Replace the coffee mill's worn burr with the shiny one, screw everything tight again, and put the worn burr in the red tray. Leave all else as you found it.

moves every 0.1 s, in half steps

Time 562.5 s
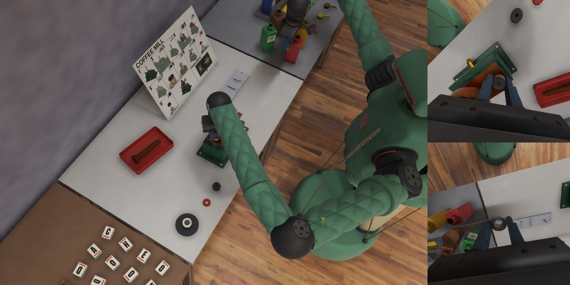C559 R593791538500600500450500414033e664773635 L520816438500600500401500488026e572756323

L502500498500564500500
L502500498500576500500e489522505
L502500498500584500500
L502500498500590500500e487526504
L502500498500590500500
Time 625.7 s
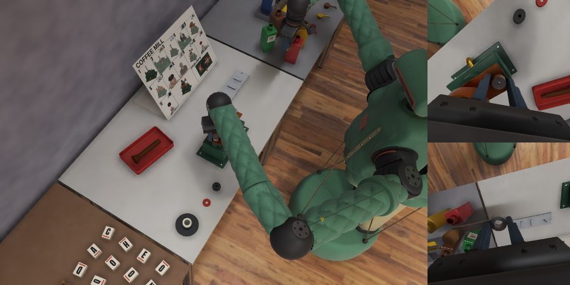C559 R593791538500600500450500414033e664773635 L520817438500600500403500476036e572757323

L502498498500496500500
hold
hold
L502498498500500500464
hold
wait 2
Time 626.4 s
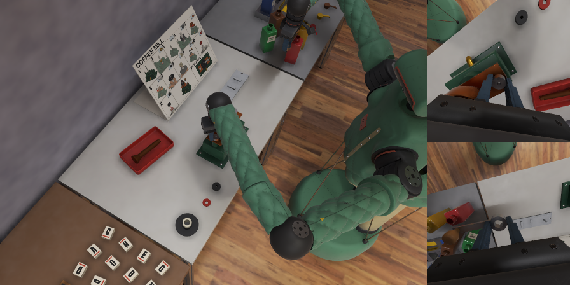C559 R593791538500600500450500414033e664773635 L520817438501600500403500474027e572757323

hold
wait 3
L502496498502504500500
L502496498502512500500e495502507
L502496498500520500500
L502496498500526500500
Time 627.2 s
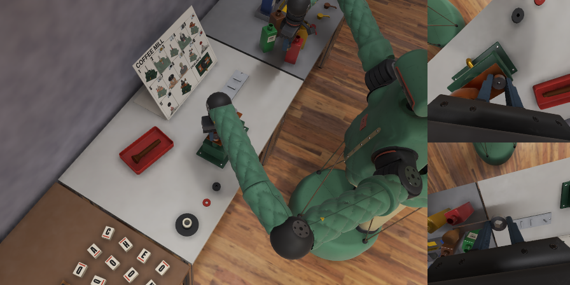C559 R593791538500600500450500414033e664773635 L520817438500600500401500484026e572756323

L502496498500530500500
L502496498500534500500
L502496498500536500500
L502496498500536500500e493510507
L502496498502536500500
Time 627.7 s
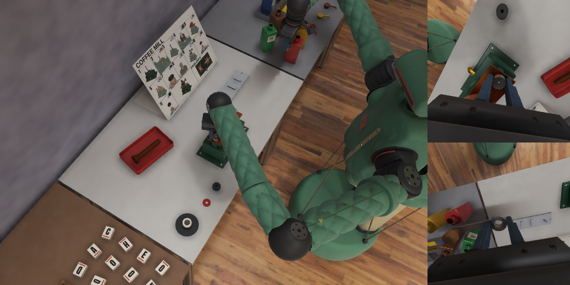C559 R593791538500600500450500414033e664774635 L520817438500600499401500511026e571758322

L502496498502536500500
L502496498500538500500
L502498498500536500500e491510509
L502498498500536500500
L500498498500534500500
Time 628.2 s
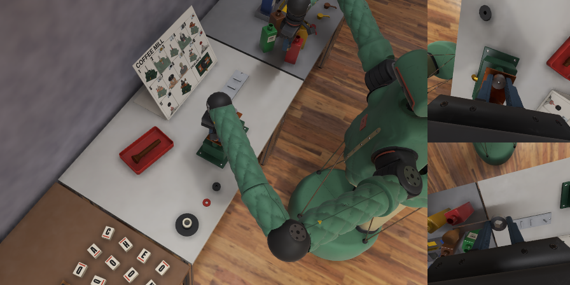C559 R593791538500600500450500414033e664774635 L520817438500600500410501544026e571760322

L500498498500530500500
L500498498500526500500
L500498498500518500500
L500498498500510502500
hold
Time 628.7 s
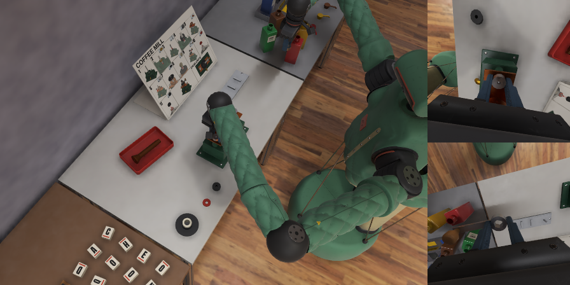C559 R593791538500600500450500414033e664774635 L521817438500600499417501556027e570762322

L500498498502502500500
hold
hold
L500498498500506500500
L500498498500512500500e495502507
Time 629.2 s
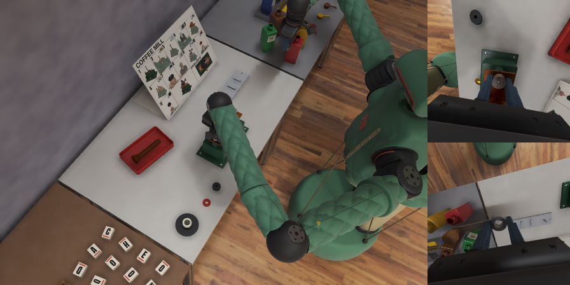C559 R593791538500600500450500414033e664774635 L521817438500600499419501559027e570762322

L500498498500518500500
L498498498500522500500
L499498496502526500500
L498498498502526502500
L500498498500524502500
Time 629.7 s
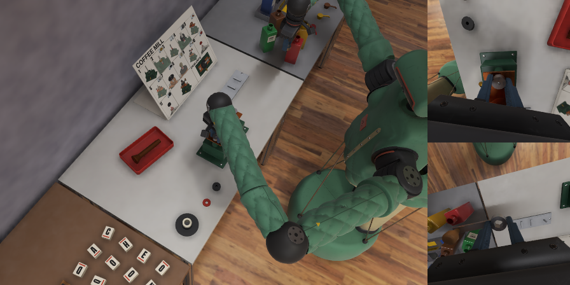C559 R593791538500600500450500414033e664774635 L520817438500600500431500572027e570763322

L500498498500524500500
L500498498500520500500e495504507
L500498498500514500500
hold
L500498498502504500500
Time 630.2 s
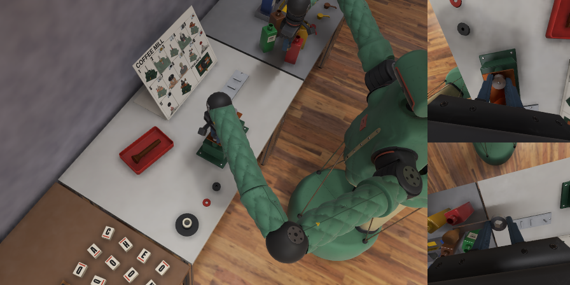C559 R593791538500600500450500414033e664774635 L520817438500600499442501581026e570764322

hold
hold
L500498498500504502500
L500498498500508502500
L500496498500512500500
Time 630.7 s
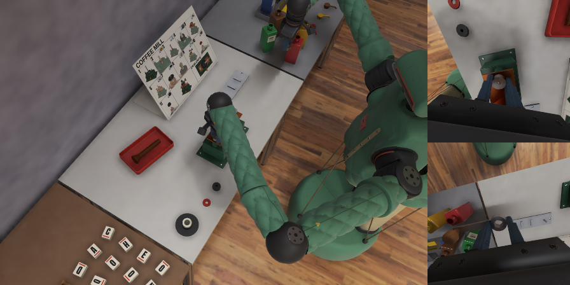C559 R593791538500600500450500414033e664774635 L520817438500600499445501583026e570764322

L500496498502514500500
L500496500502516500500
L500496500500516500500
L500496500500514500500
L500496500500512502500
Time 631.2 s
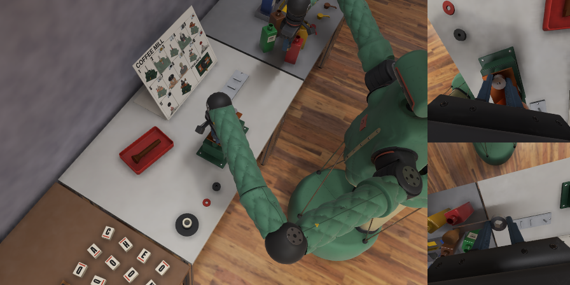C559 R593791538500600500450500414033e664774635 L520817438500600499454501589027e569765322

hold
hold
L500496500502504500514
hold
hold
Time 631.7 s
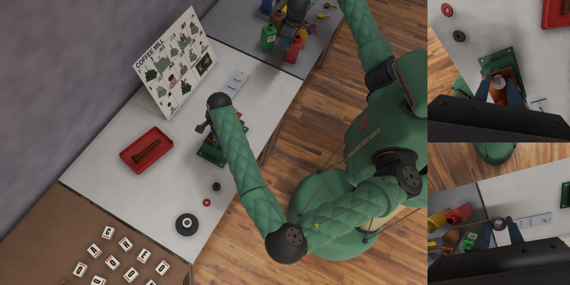C559 R593791538500600500450500414033e664774635 L520817438500600500456500590040e569765322

hold
hold
L502492496
L502484496
L502480496
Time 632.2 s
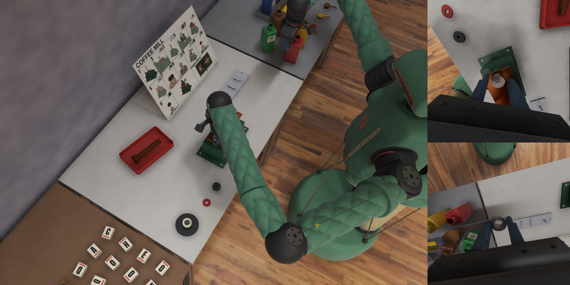C559 R593791538500600500450500414033e664774635 L520816438500600500457500590041e570765322

L502480498e497492510
L502480498
L502480498
L502488498
hold
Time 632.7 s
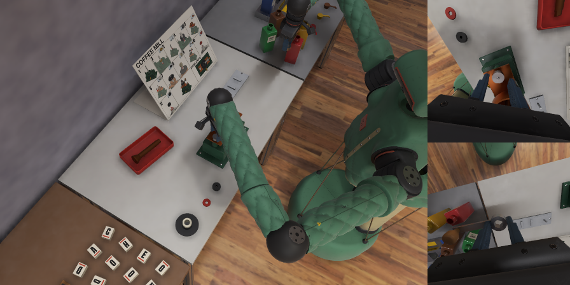C559 R593791538500600500450500414033e664774635 L520812438500600500457500590041e570762322

hold
L502484496500492500519
L503470494500486500500
L498470486500478500500
L493480475500472500500
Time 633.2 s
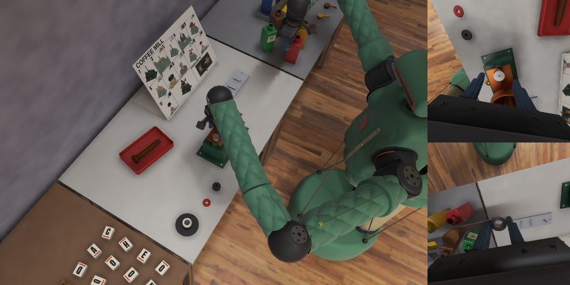C559 R593791538500600500450500414033e664774635 L520807436500600500446500584060e571761321

L491492463500468500500e510496485
L489500456500466500500
L488502452500464500500
L486506452500466500500
L486506452500466500500
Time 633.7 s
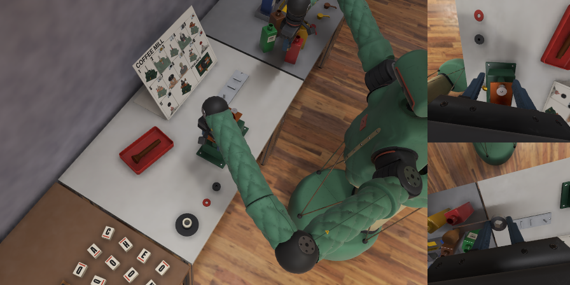C559 R593791538500600500450500414033e664774635 L516808426500600500424500565060e575761315

L486508452500464500500e513506479
L488508452500464500500
L488506452500464500500
L488506452500466500500
L488508454500466500500
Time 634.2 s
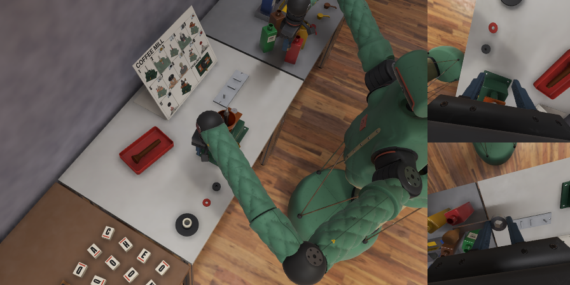C559 R593791538500600500450500414033e664774635 L513810414500600500407500537060e580762307

L486508452500464502500e510506483
L486508452500464502500
L488506452500464500500
L488506454500466500500
L486506454500466500500
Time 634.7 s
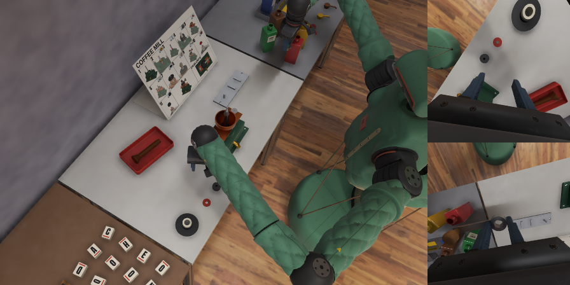C559 R593791538500600500450500414033e664774635 L508813401500600500400500501060e585764301

L486508452500466500500e510506487
L486510450500464500500
L488506454500464500500
L488506452500464500500
L488508452500464500500
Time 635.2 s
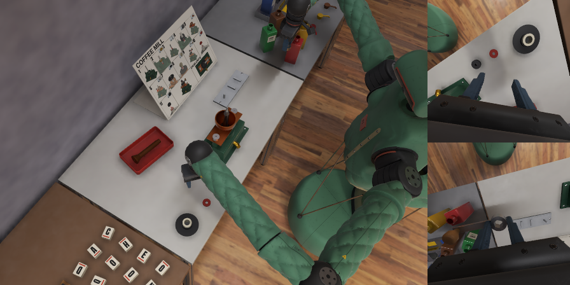C559 R593791538500600500450500414033e664774635 L504816388500600500405500468060e589766295

L486510452500464500500e507504491
L486508452500466500500
L488504454500466502500
L488506454500464502500
L486506452500464500500
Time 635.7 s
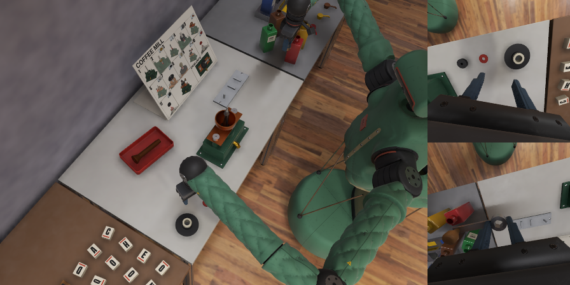C559 R593791538500600500450500414033e664774635 L500819376500600500421500439060e593768290

L486506452500466500500
L488510452500464500500e502504496
L488514454500464500500
L487528456500466500500
L489546460500470500500
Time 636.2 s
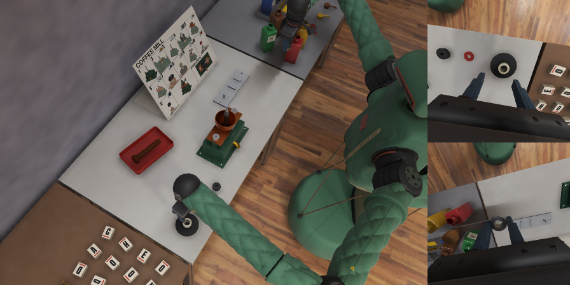C559 R593791538500600500450500414033e664774635 L496825363500600501444501417060e597771287

L493560475500480500500
L498566488e489520505
L501558496498498502500
L502540500
L504520502
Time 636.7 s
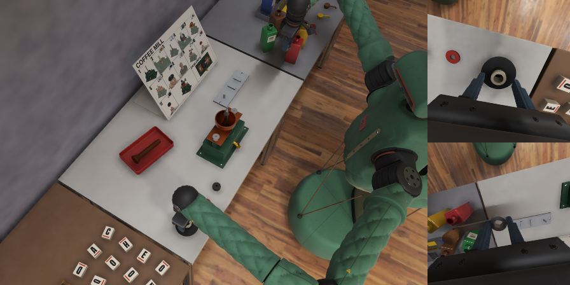C559 R593791538500600500450500414033e664774635 L495839361500600500450500414060e597776285

hold
hold
hold
hold
hold
L502496502
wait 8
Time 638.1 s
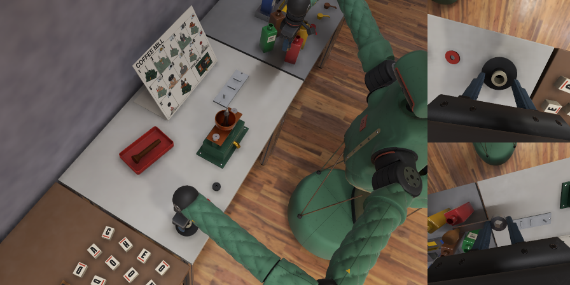C559 R593791538500600500450500414033e664774635 L495840361500600500450500414060e597776285

L502500500500500500492
L502506500
L502512500
L502516500
L500516500
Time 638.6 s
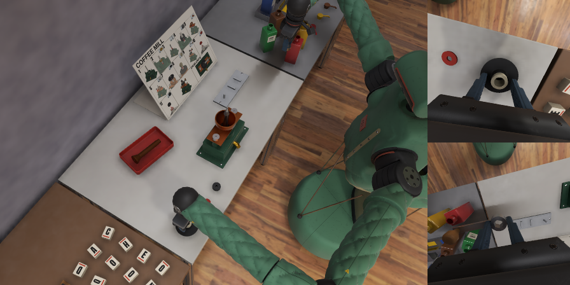C559 R593791538500600500450500414033e664774635 L495843361500600500450500414052e596777285

L500516500
L502514500
L502510498
hold
hold
hold
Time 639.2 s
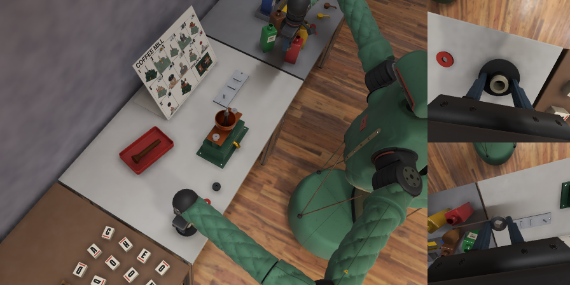C559 R593791538500600500450500414033e664774635 L495846361500600500450500414052e596779285

L502500500500500500493
hold
hold
L502500500500500500493
hold
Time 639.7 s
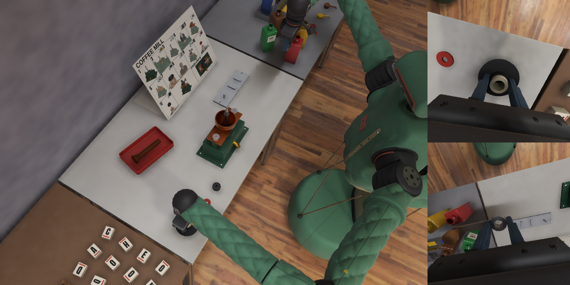C559 R593791538500600500450500414033e664774635 L495846361500600500450500414039e596779285

L502500498500500500493
hold
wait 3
L502488500
L502476500e493488509
L502458500
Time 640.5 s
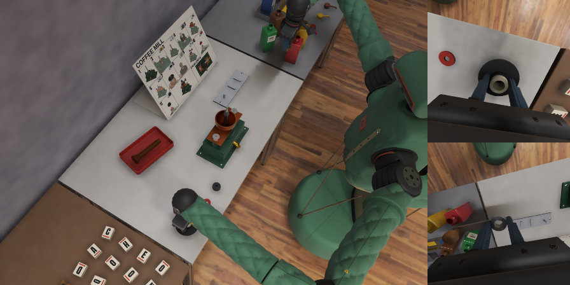C559 R593791538500600500450500414033e664774635 L494843361500600500450500414039e596778285

L504446501
L505440507
L506440513
L507444525e484476518
L510450534
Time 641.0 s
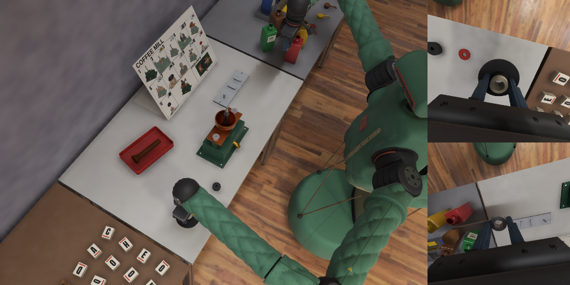C559 R593791538500600500450500414033e664774635 L496829365500600500450500414039e596773286

L513456540
L515460544
L514460546
L514462546e478480527
L516462546
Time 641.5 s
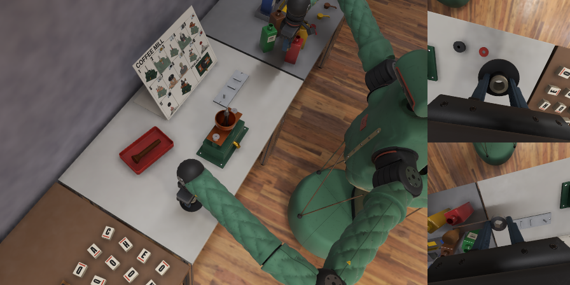C559 R593791538500600500450500414033e664773635 L499819376500600500450500414039e593768290

L516460546
L514462544
L514462544e478478531
L514462544
L514462544
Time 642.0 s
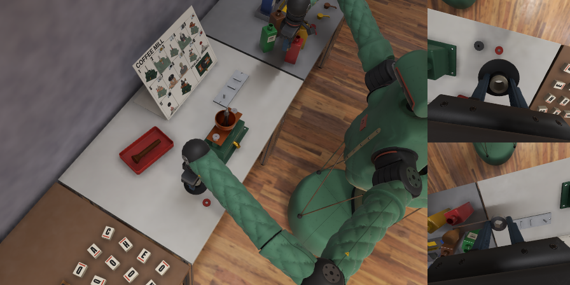C559 R593791538500600500450500414033e664774635 L502811387500600500450500414039e590762296

L513462544
L513462544
L515462544e480476534
L515462542
L514460544
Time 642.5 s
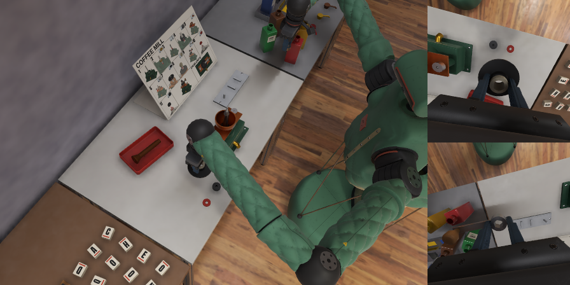C559 R593791538500600500450500414033e664774635 L506800401500600500450500414039e587756302

L514462544
L515462544
L515462544e481476538
L514462544
L516460546
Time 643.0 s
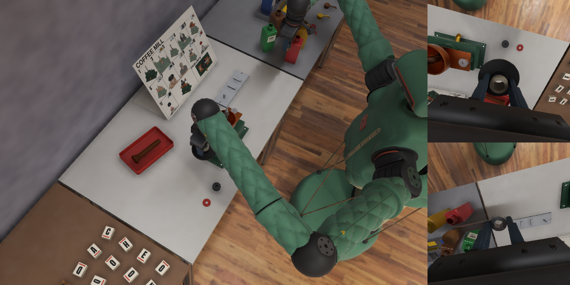C559 R593791538500600500450500414033e664774635 L508792412500600500450500414039e583749310

L514462544
L515464542
L517466542e485478538
L518468545
L520474545
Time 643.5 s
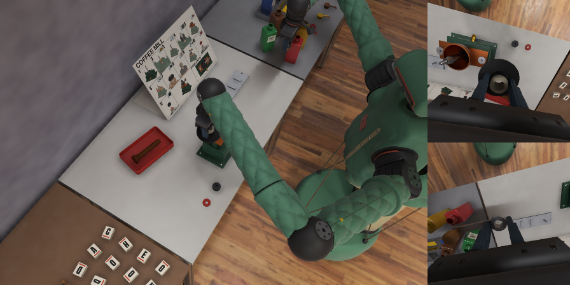C559 R593791538500600500450500414033e664774635 L513782426500600500450500414039e581743318

L524480547
L528486548e485486538
L530492548
L532494548
L532498548
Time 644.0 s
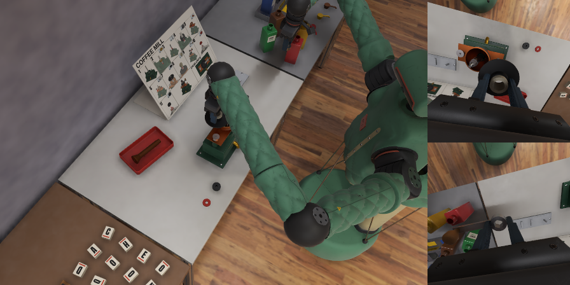C559 R593791538500600500450500414033e664774635 L519780438500600500450500414039e578739326

L532498548e483490538
L532498546
L532500546
L529508542
L522520533
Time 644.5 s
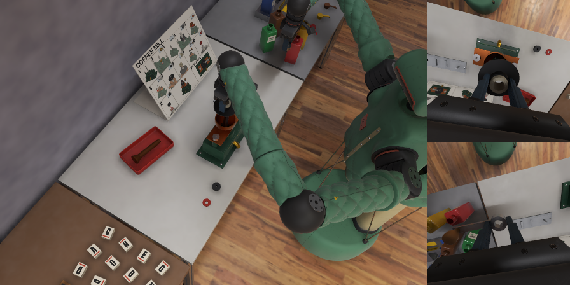C559 R593791538500600500450500414033e664773635 L528782452500600500450500414039e576736334

L516532520e485510522
L507532507
L504524501
hold
L502502496
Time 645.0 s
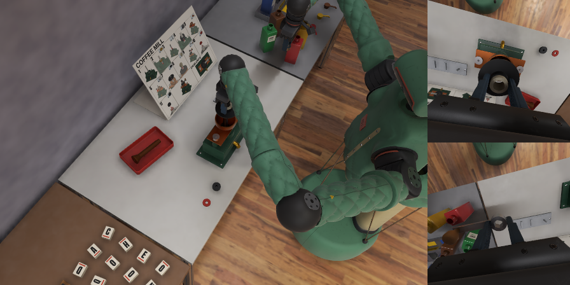C559 R593791538500600500450500414033e664774635 L529789454500600500450500414039e574738336

hold
hold
hold
hold
hold
L503498494
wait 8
L501500496
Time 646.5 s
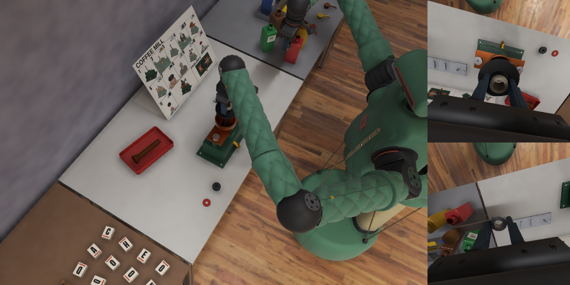C559 R593791538500600500450500414033e664774635 L529789454500600500450500414039e574738335

L501504496
L501506496
L502508496
L502512496
L502514496
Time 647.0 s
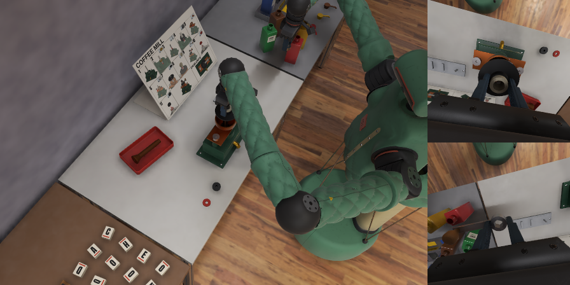C559 R593791538500600500450500414033e664774635 L529792454500600500450500414039e574740335

L502514498
L502512498
L502512498e493506509
L502512496
L502512496
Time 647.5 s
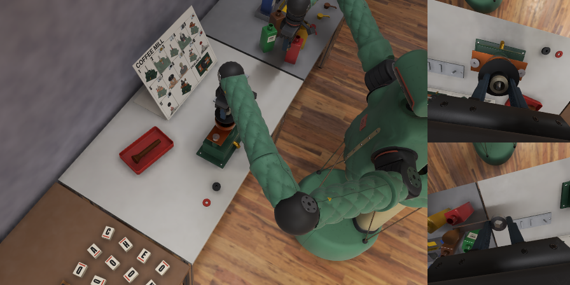C559 R593791538500600500450500414033e664774635 L529796454500600500450500414039e573741334

L502512498
L500512498
L500510498
L502508498
L502506498
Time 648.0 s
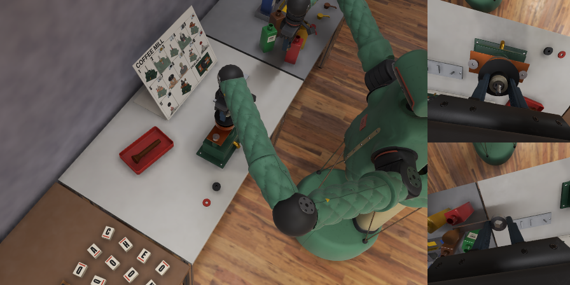C559 R593791538500600500450500414033e664774635 L529800454500600500450500414039e572743334

hold
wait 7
L502498496
L502500498
L502504498
L502506498
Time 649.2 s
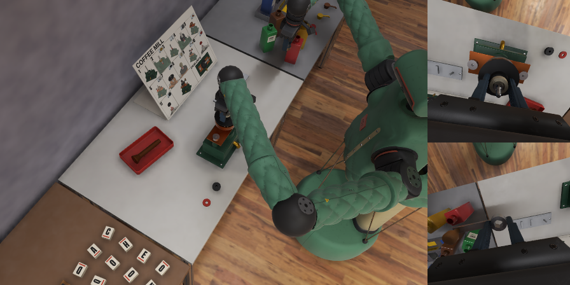C559 R593791538500600500450500414033e664774635 L529801454500600500450500414039e572743334

L502506498
L502506498
L502506498
L502506496
L502506496
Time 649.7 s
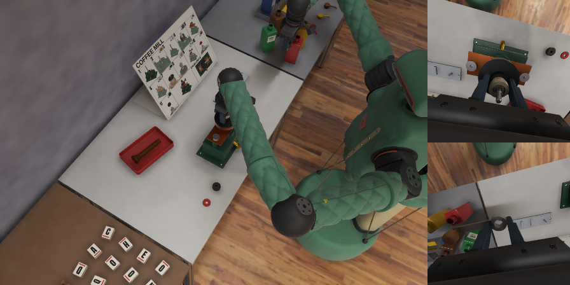C559 R593791538500600500450500414033e664774635 L529804454500600500450500414039e571745334

L502506498
L502506498
L502508498e493502509
hold
hold
